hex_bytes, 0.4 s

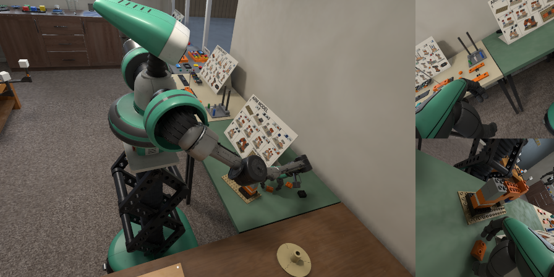R 403 858 782, 11 99 11, -95 7 30, 51, tips 15 14 124, 24 79 125, 6 79 125, -10 40 66, -22 39 59. L -265 741 1298, 10 98 -14, -91 3 -41, 50, tips 15 -14 124, 24 -79 125, 7 -79 125, -10 -40 66, -21 -39 59. Base. Camera 884, 7 60 79, 99 -11 0

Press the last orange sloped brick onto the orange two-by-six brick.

80980E84B7FE8007F27908008008008008008008008008008008008008008008008008008008008008007A1800800800800800800800800800800800800800800800800800800
